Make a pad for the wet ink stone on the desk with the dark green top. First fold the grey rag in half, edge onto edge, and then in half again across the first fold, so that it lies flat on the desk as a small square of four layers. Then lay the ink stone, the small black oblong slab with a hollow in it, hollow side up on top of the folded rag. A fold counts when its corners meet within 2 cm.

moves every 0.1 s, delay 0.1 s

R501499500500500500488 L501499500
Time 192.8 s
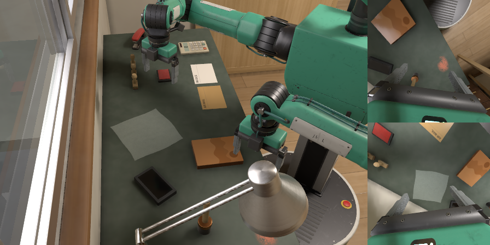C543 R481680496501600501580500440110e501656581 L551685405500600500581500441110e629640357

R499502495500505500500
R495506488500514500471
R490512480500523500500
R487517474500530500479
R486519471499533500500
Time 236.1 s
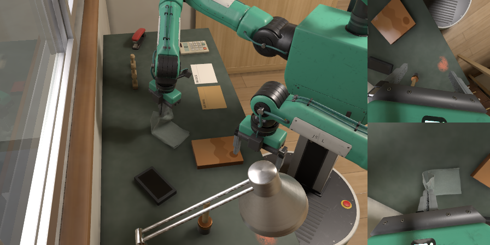C543 R484715486488599512573517434003e494634568 L551685405500600500581500441110e629640357

R511499491505500507500e491461462
R512500490506500507500e491461456
R514503488508499509500
R516506486510499511500
R517510486511499512500
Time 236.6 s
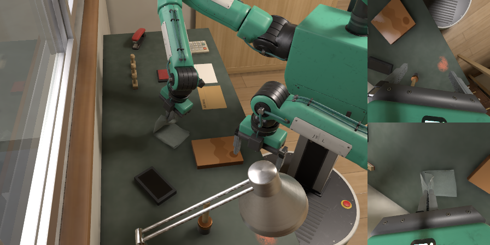C543 R490717481472593525569538438003e488613539 L551685405500600500581500441110e629640357

R515513487511499512500e493493422
R513515490511500513500e495506425
R511518492510500512500e500510428
R508519494506500507500
R505517497502500502511
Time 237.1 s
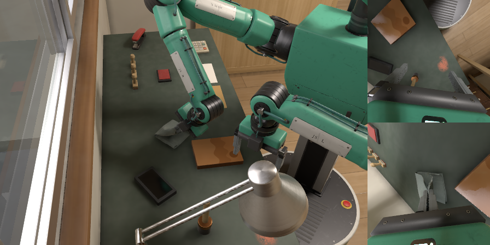C543 R496724475453578541559562448003e486613505 L551685405500600500581500441110e629640357

R502509501
R500501502
R499498501
R499497501
R501497500
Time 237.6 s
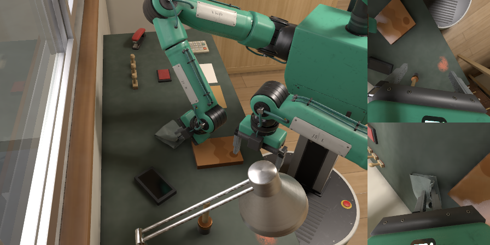C543 R497729474452577543558564449014e486616499 L551685405500600500581500441110e629640357

R504498498
R508498495
R510497492e499507493
R512495490e496512497
R512493491e498508496
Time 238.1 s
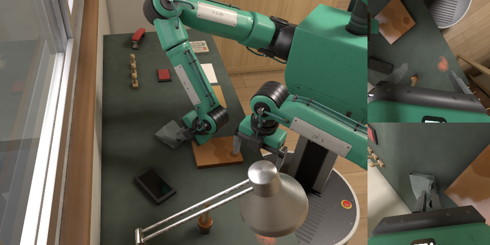C543 R499728472452577543558564450014e486617497 L551685405500600500581500441110e629640357

R508494494e500502496
hold
hold
hold
R502492501498505499500
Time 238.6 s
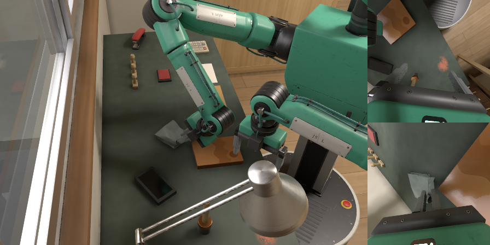C543 R502726469452577543558564449014e486619496 L551685405500600500581500441110e629640357

R503485502496512497500
R505485503493521494500
R506488504490529493503
R506490504488533493500
R506491503487533494500e499499541
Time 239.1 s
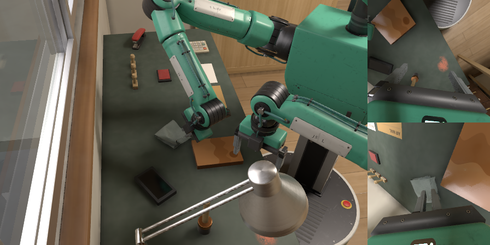C543 R504721470472584546543554428017e484617510 L551685405500600500581500441110e629640357

R506492504486533496500e501500543
R505493505486533498500
R504497507486533499500
R503501507486533501500
R502504506486533504500
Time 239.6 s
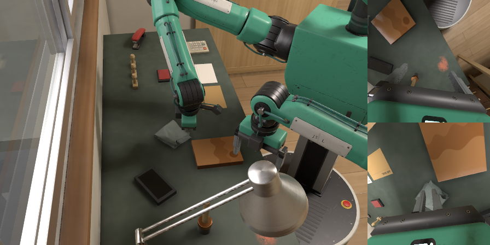C543 R506718473503596529491529405017e485621537 L551685405500600500581500441110e629640357

R501505505487532505500
R500506503489529506500e506531536
R500507502491525506500e506527527
R500508501494518505500
R500507501496511503500
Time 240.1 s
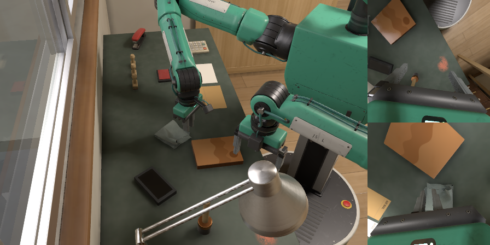C543 R506721475503600504438505422017e489636559 L551685405500600500581500441110e629640357

R501504501
hold
hold
hold
R502499500501491500500
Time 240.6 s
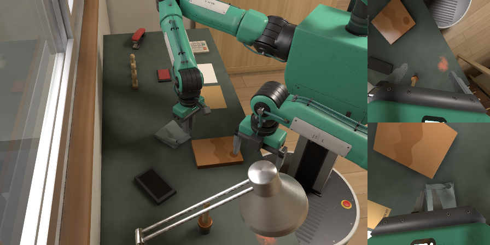C543 R506724475500600500431500428017e489639562 L551685405500600500581500441110e629640357

R502500499501480500500
R502500498502469500500
R503500499502463499500
R503501498502461499500e496490486
R502501498502460500500
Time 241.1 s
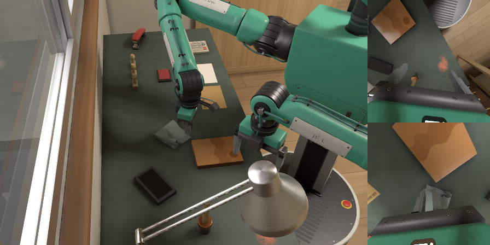C543 R507724474501600504481504402017e488634556 L551685405500600500581500441110e629640357

R502501499503460501500
R502501499503460501500
R502502499502462501500e497492486
R501502499502464501500
R501502499502472501500
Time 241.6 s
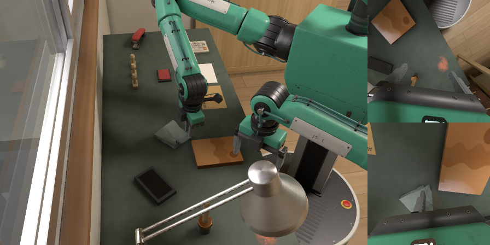C543 R507726473496600507546508412017e486629550 L551685405500600500581500441110e629640357

R501502499501481501500
R501501500500490500500
R501500501500497500500
hold
hold
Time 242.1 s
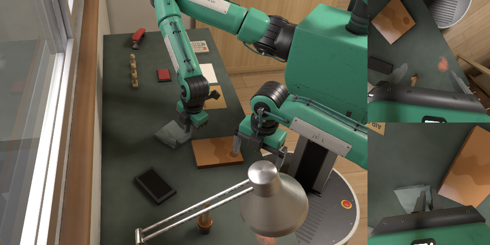C543 R507727473494600507567509426017e486627547 L551685405500600500581500441110e629640357

R503501503e500505502
R504504506
R503507505
R502508502
R501509500
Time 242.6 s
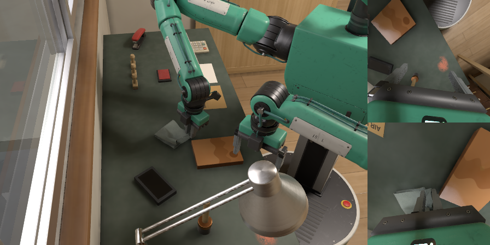C543 R508729475494600507566509426017e486629548 L551685405500600500581500441110e629640357

R501508500
R501507501
R501505500
R501502501
R500502502500500500495
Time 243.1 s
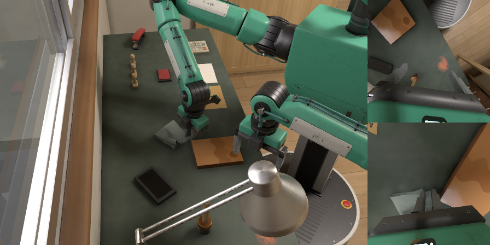C543 R508733475493600507566510426017e485630546 L551685405500600500581500441110e629640357

R499502502501500501500
R499502502501500501496
R500502502502500501500
R500502503502500501497
R499502503502500501500
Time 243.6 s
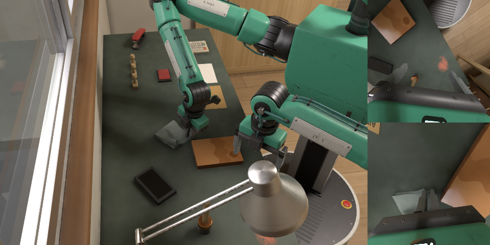C543 R507733476491599510566513426004e484628544 L551685405500600500581500441110e629640357

R500502502501500501500
R500502502501501501500
hold
R500502502501500500500
hold
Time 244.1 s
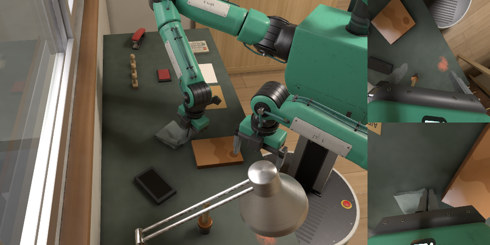C543 R507733476490599511566515426004e484628543 L551685405500600500581500441110e629640357

hold
R500500502
R500497502
R500494503500499500500
R501491504500498500500
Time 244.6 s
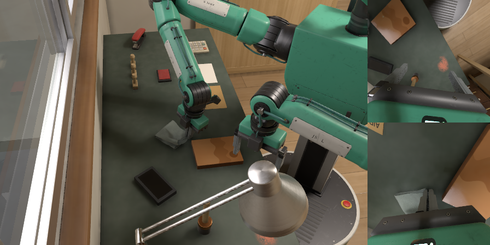C543 R506732476490599511566515427002e485628544 L551685405500600500581500441110e629640357

R501489506500496501495
R500491508500494501500
R500496508500494500500
R500501507501496500500
R501505504
